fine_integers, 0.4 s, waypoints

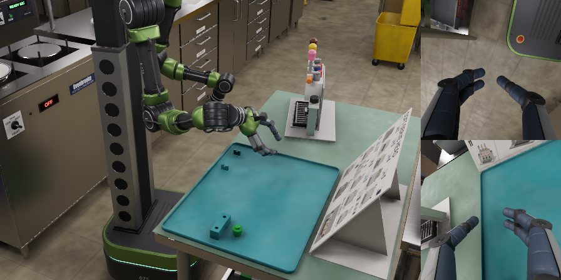R 562 -365 983, 71 12 -69, -19 -92 -35, 42, tips 0 -30 145, 12 29 147, -12 29 146. L 249 227 677, 19 1 -98, -98 -4 -19, 20, tips 0 19 145, 12 -18 147, -12 -18 147. Base. Camera 679 -1668 1772, -21 83 -51, 97 24 0
56179,-36458,98255,-26308,4610,-10749,4228,0,-3030,14546,1152,2868,14694,-1151,2949,14612,24905,22686,67711,-21584,20733,-2012,2030,0,1899,14528,1152,-1842,14699,-1151,-1842,14699,0,0,0

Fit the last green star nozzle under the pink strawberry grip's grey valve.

54429,-52932,97657,-28282,8640,-5698,4272,0,-3014,14545,1151,2851,14695,-1151,2958,14607,24925,22652,67715,-21581,20732,-1993,2082,0,1922,14535,1151,-1832,14704,-1152,-1832,14704,5,14,3
